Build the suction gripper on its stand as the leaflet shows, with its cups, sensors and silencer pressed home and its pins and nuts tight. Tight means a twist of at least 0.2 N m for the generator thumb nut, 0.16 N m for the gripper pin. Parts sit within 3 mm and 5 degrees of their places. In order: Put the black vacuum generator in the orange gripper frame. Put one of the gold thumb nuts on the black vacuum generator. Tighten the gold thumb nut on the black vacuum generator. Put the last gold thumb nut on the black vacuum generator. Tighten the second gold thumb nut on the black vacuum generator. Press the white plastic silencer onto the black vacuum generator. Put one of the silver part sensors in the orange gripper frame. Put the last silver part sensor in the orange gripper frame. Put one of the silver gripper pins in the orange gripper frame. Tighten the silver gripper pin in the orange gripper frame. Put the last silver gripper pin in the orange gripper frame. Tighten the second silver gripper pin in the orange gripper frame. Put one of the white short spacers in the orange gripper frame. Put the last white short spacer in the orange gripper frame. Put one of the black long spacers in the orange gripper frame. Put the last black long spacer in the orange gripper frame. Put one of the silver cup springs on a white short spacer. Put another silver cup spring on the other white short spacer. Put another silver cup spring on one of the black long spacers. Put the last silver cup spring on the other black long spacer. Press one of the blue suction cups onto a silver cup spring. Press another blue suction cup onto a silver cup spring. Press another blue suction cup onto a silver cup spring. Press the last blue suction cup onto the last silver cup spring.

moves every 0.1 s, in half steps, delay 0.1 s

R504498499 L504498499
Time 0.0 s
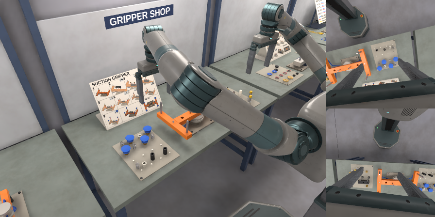C536 R619624499500600500417500444128e680596543 L494631448500600500417500444128e524571368

B500505505
B500517517
B499532532
B498543542
R486498485 B498546545
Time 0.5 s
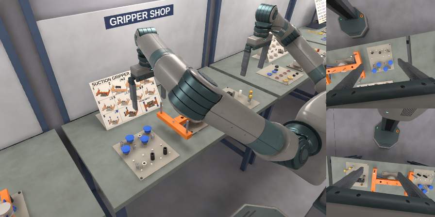C536 R606624492500600499421499439128e667596540 L485630431499600499421499439128e520571356

B499541541
B499529530
L518488513 B499513514
hold
hold
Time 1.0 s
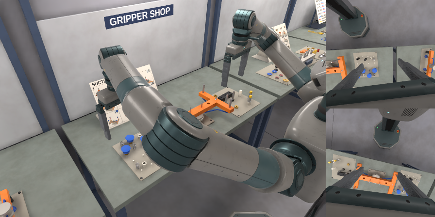C536 R582624473501600501428501431128e636596528 L468631399501600501428501430128e513571327

hold
hold
hold
hold
hold
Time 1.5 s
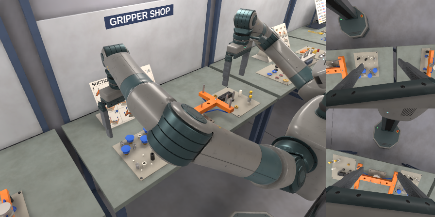C536 R582624473501600500428500431128e635596528 L468631400500600500428501430128e513571327

hold
hold
hold
hold
hold
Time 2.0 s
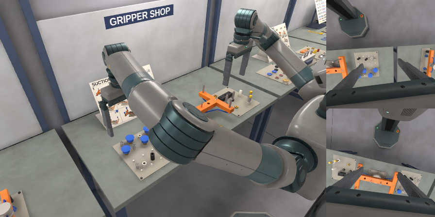C536 R583624474500600500428500431128e636596528 L469631401500600500428500431128e513571328

R509510520500512500491e527498511
R514522545500526500482e555490520
R520538573500536500500e588484528
R525546590500538502492e607478529
R529554601500536502500e617476525
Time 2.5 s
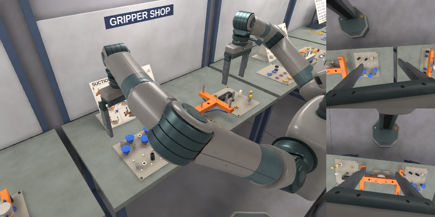C536 R585630484501600500416501445102e649593532 L469631401500600500428500431128e513571328

R534556608500536502491e614480520
R537560612500538500500e600504522
R538562617500538500491e585530527
R536562616502538500500
R534558616502536500491
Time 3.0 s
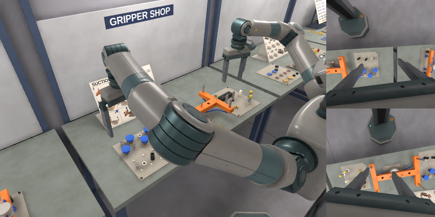C536 R592642507501600499405500468084e668593536 L469631401500600500428500431128e513571327

R533554613502536500500
R531552611502538500491
R529554611502538500500e544542514
R529558611502538500492e541538511
R531560611502536500500
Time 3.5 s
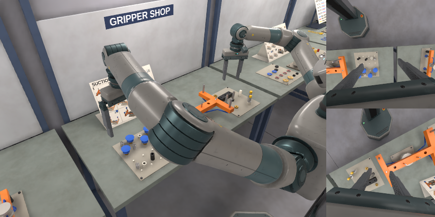C536 R598655532500600499400500497058e680603541 L469631401500600500428500431128e513571327

R533560612502536500491
R535562612502536500500
R535562614502538500497
R533566610502538500500
R530572605502538500500e507534507
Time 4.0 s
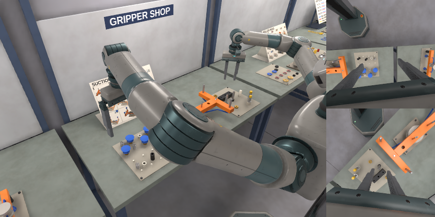C536 R605669557500600499403501525046e688613543 L469631401500600500428500431128e513571327

R524584594502536500500e501536506 L502498498
R517594584502536500500e493540507
R514604570502536500500e488546508
R513608555502538500500
R508606534504538501500
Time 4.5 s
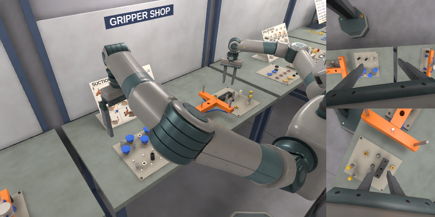C536 R610690577501600499414501552046e689621544 L469631401500600500428500431128e513572327

R505596519504538501500
R503574509502536500500
R502552502502534502500
R500528500502524502500
hold
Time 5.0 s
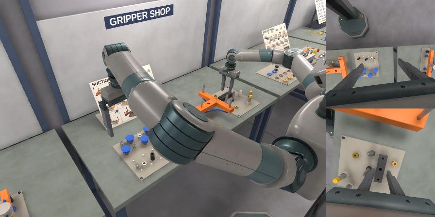C536 R611709581500600500433500575046e688630545 L469631401500600500428500431128e513571327

hold
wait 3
R502496498
R503494496
hold
hold
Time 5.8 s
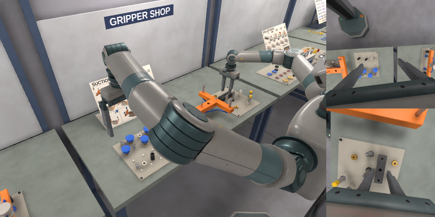C536 R611708581500600500434500576046e689630545 L469631401500600500428500431128e513571327

R502498498
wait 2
R501512496500502500500
R501528494500504500500
R501544492
R501550494
R501546496
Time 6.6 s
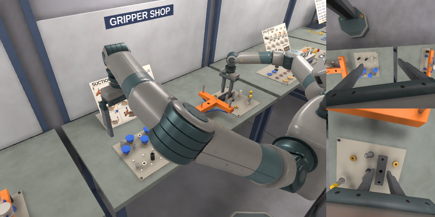C536 R611713580500600500436500577046e688632545 L469631401500600500428500431128e513571327

R500534498
R500518498
hold
hold
R502498498500500500460
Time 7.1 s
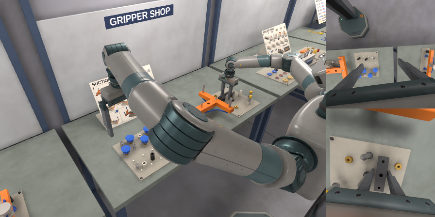C536 R611720580500600500436500577046e688636546 L469631401500600500428500431128e513571327

R502498500500500500460
R502498500500500500465
hold
R500496498
R500484498
R500466498e496480499
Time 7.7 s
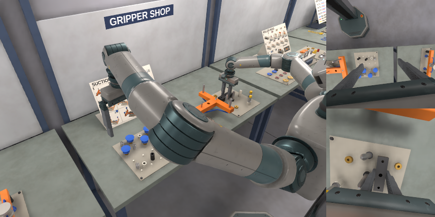C536 R611720580500600500436500577036e688635546 L469631401500600500428500431128e513571327

R499440496
R496418489
R486398477
R473388467
R458392452
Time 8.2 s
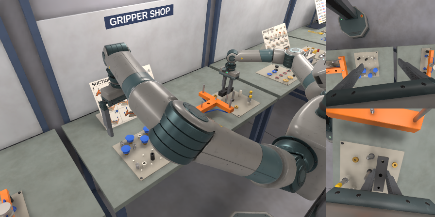C536 R610705578500600500436500577036e689629545 L469631401500600500428500431128e513571327

R446404440
R436420426500502500500
R431434419e442460496
R426448414e436464495
R424460411498500500500e428470493
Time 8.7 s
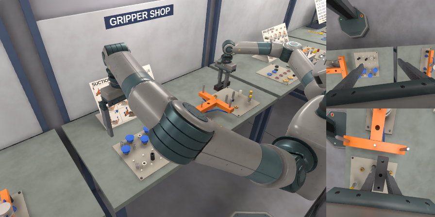C536 R596686564500600500436500577036e681620545 L469631401500600500428500431128e513571327

R418474410e422480492
R415482408e415484489
R413486407e411486484
R413486405e408486482
R413484405e407486477
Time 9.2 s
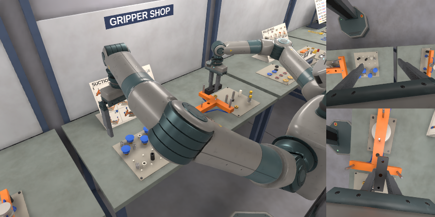C536 R577681544500600500436500577036e664614542 L469631401500600500428500431128e513571327

R412486403e403486473
R414492403
R417498406500502502500
R430504416
R443510431
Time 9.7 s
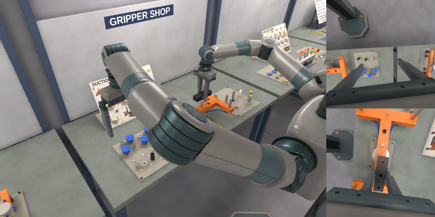C536 R557680523500600500437500578036e643611536 L469631401500600500428500431128e513571327

R464514451
R479516468
R491512484500500500500
hold
hold
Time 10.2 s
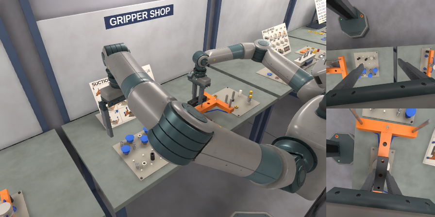C536 R550683514500600500437500578036e633613533 L469631401500600500428500431128e513571327

hold
R504496499
hold
R504498501
R502502502
R502508502
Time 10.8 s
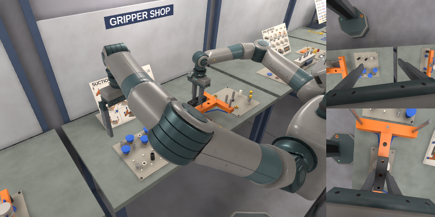C536 R550684514500600500437500578036e633613532 L469631401500600500428500431128e513571327

R502510500
R502512498
R502514498
R504514499
hold
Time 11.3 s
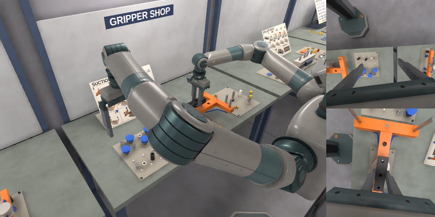C536 R549687514500600500437500578036e633614533 L469631401500600500428500431128e513571327

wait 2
R504498499
hold
R504504499
R502516498
R502530498
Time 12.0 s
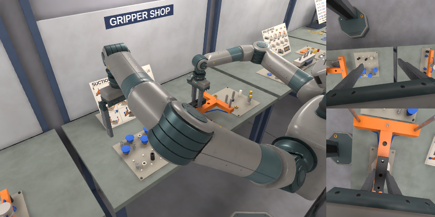C536 R550689514500600500437500578036e633616533 L469631401500600500428500431128e513571327

R502538498
R502550500
R504546501
R504520499
hold
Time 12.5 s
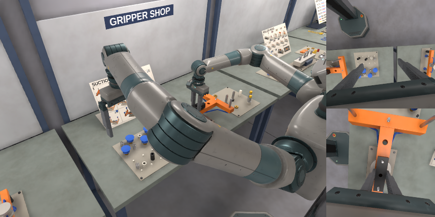C536 R549696514501600499437501578036e632620533 L468631401500600500428500431128e513571327

R506502499500500502524
R504502499
hold
R502498500
R502484500
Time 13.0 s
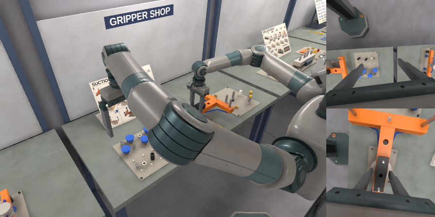C536 R550697514500600500437500578060e633621534 L469631401500600500428500431128e513571327

R504464501
R507436507500492500497e503464494
R512416514500476500507
R525416533500464500500
R540438558500456500500
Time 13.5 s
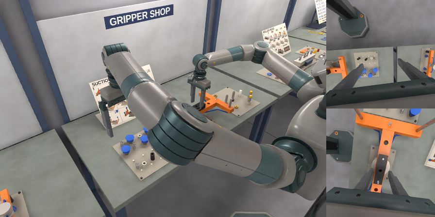C536 R551686516500600500431500572057e634615533 L469631401500600500428500431128e513571327

R556460585500454500495
R563476601500454500500
R570482608500454500500
R574488607500454498497
R576490607500454500494e566508520
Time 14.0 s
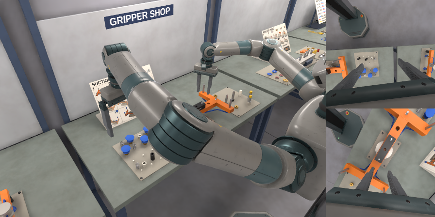C536 R563678535500600499410500544049e647614538 L469631401500600500428500431128e513571327

R574490609502454500500
R572492610502454500500
R570498608502454498500
R568510608500454498495
R568522606500454500500
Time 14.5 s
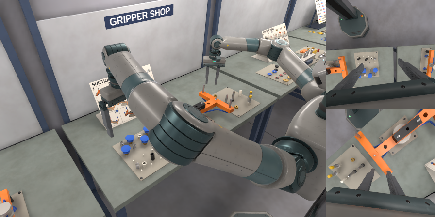C536 R579677560500600499400500509041e661616542 L469631401500600500428500431128e513572327

R568538599502454500500
R567554593502454500500
R559574578502454500500
R546590559502454500500e517544507
R533600541502454500503
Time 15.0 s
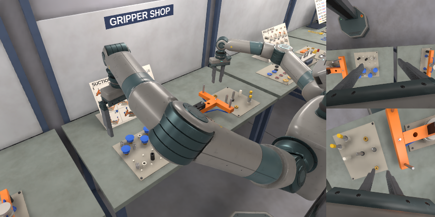C536 R593689580500600499403500474041e670623545 L469631401500600500428500431128e513572327

R520596524502454500500
R512580514502456500496
R505558507502456500500
R500536502502464500500
R500516500500478500500
